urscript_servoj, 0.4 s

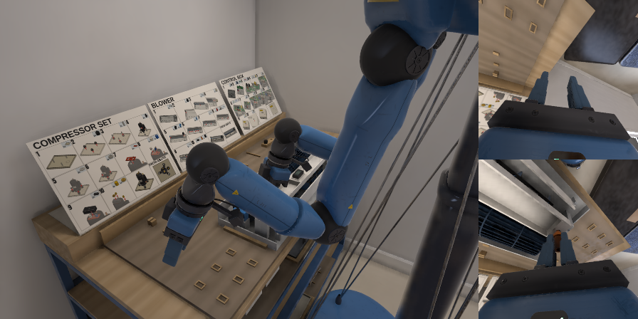R joints -55 13 105 -1 -103 4, 354 172 139, 16 20 -97, -77 63 1, 14. L joints 51 9 125 8 -113 -26, 372 526 215, 32 18 -93, -36 93 6, 39. Torso joints 738. Base. Camera -6 827 666, 51 -73 -46, -83 -56 -2
servoj([-0.9618, 0.2334, 1.8303, -0.0151, -1.8047, 0.0740]) # right
rq_move(217) # right
servoj([0.8849, 0.1570, 2.1780, 0.1418, -1.9770, -0.4486]) # left
rq_move(149) # left
set_torso([0.738])
set_base([0.000, 0.000, 0.0000])

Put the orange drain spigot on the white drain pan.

servoj([-0.9572, 0.2261, 1.8247, -0.0136, -1.7908, 0.0702]) # right
rq_move(255) # right
servoj([0.8838, 0.1571, 2.1778, 0.1411, -1.9770, -0.4480]) # left
set_base([0.000, 0.000, -0.0002])
